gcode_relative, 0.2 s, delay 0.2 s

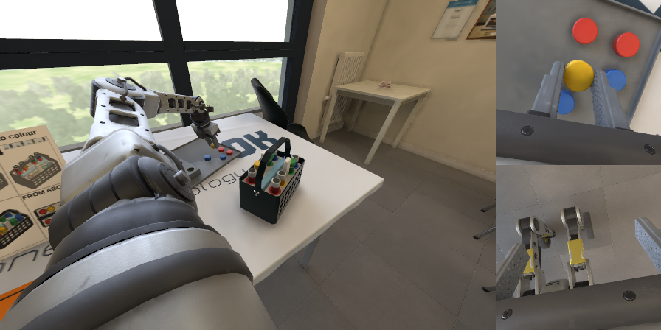R 351 -198 1047, 0 0 -100, 0 -100 0, 110. L 312 740 816, 30 16 -94, 45 -89 0, 29. Base. Head 58 36. Camera 86 74 1191, 43 69 -59, 85 -53 0

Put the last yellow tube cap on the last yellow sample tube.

T2 G91 G1 X4.4 Y-34.4 Z26.5 A-0.3 B0.1 C1.7 S0.0
